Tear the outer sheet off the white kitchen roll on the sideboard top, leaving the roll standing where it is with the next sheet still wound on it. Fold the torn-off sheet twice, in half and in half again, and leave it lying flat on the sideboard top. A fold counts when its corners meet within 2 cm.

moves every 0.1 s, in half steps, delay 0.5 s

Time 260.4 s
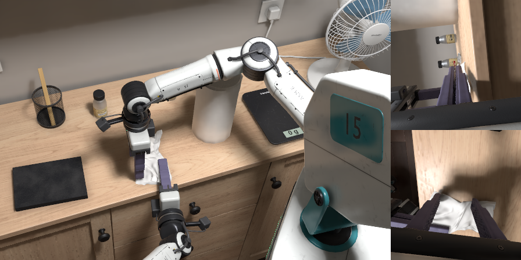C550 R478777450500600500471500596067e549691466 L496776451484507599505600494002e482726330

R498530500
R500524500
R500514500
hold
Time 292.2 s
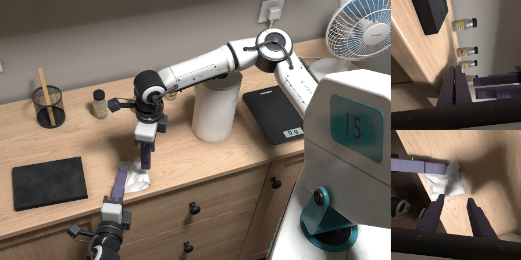C550 R487769447500600500506500600049e557689471 L470778441507509599501400509002e483745306

hold
R500502500500500500509
R497510497500498500500
R491520494500494500500
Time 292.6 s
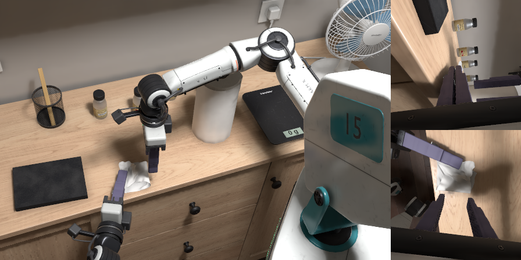C550 R489769445500600500482500598049e558689472 L470778441507509599501400509002e483745306

R488528491500492500500
R488532491500492500500
R491538494
R497544497500498500500
R498536500
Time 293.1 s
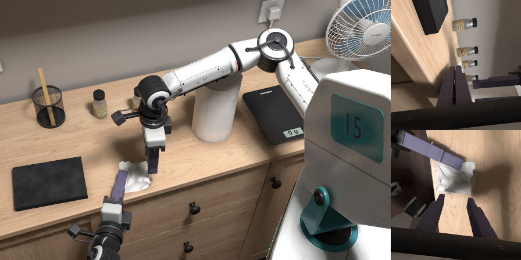C550 R488771444500600500480500598049e557690471 L470778441507509599501400509002e483745306

R500522500
R500510500
R502504500
R502488500
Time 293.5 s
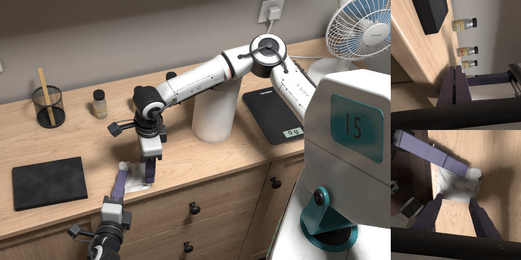C550 R486778443500600500476500597058e554692470 L470778441507509599501400509002e483745306

R500470500
R500462500
R500468500500500500460
R500484500498500500460
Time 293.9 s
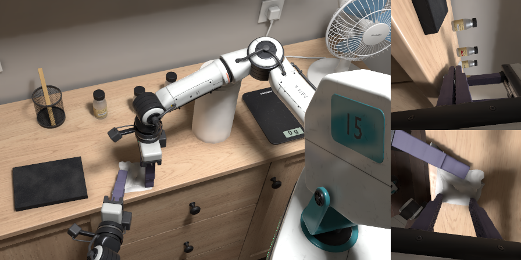C550 R486782443500600500476499597058e553695470 L470778441507509599501400509002e483745306

R500496500500500500460
hold
R500502500500502500465
R500504502
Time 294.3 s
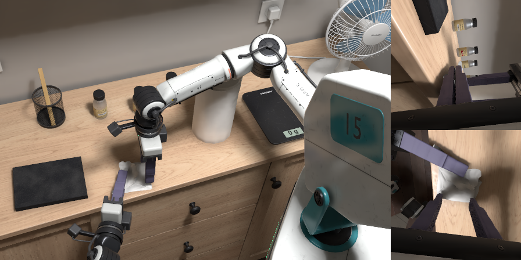C550 R486775443500600500476500597058e554692471 L470778441507509599501400509002e483745306

R500504502
R500508500
R500514500
R500526500
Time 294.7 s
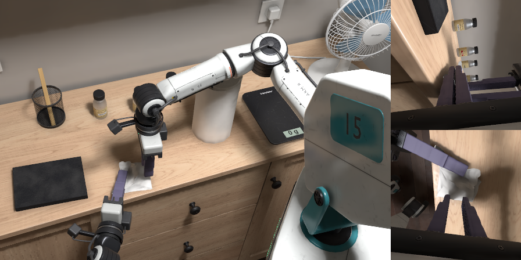C550 R486775443500600500476500597018e555692471 L470778441507509599501400509002e483745306

R500532500
R500528500
R500516500
R500508500
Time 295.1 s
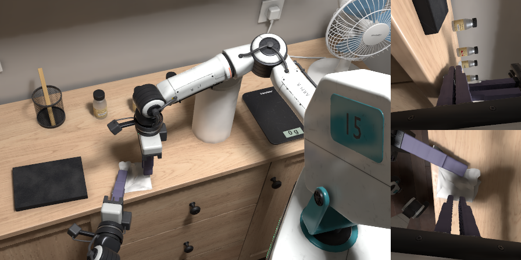C550 R486776443500600500477500597012e555692471 L470778441507509599501400509002e483745306

R500504500
R500488500e499486496
R500470500
R500462498
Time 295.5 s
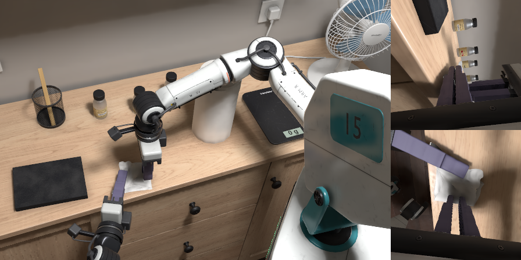C550 R486782443500600500477500597012e554695471 L470778441507509599501400509002e483745306

R500466502500500500513
R494470507499492506500
R489468512495484513517
R488468515494480517500
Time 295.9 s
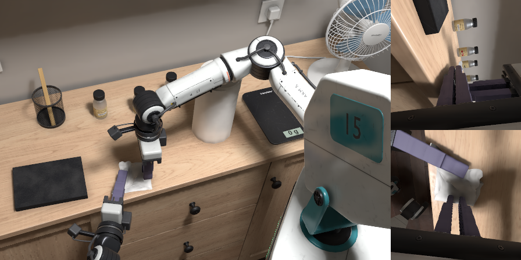C550 R486780443500600500477500597012e554694470 L470778441507509599501400509002e483745306

R490470516496482517500
R494480509497490512500
R497494503499496504500
hold
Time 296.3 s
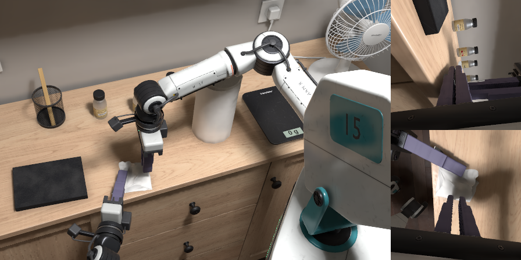C550 R486772444496600499473500596016e556691471 L470778441507509599501400509002e483745306

R500502500
hold
hold
R497504503500482498500
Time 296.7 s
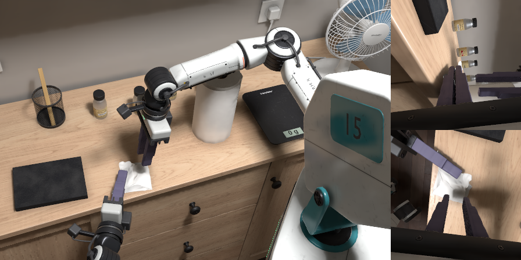C550 R484767446487599495463500593029e563691475 L470778441507509599501400509002e483745306

R494506509503462495500
R493510513504446493500
R491510512506438493500
R492512515506434493500
R492512516506432493500
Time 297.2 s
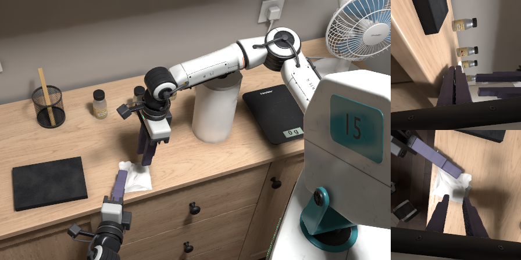C550 R483767447488599495458500591029e562691475 L470778441507509599501400509002e483745306

R491512518506430493500
R490514516506434493500e470506480
R493522513505450495500
R496532509505468497500
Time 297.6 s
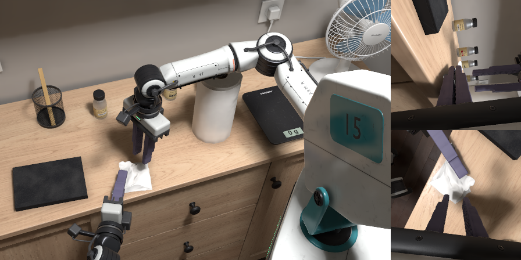C550 R482769449495600495427500568029e558693473 L470778441507509599501400509002e483745306

R497540505502484499500
R500540502
R500532500
R500518500500500500500
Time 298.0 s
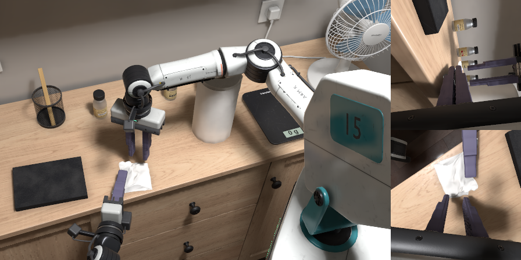C550 R480773453503600498403503522029e551696469 L470778441507509599501400509002e483745306

R500508500500500500497
R500506500500500500503
R498506500500496500500
R498506500500494500510
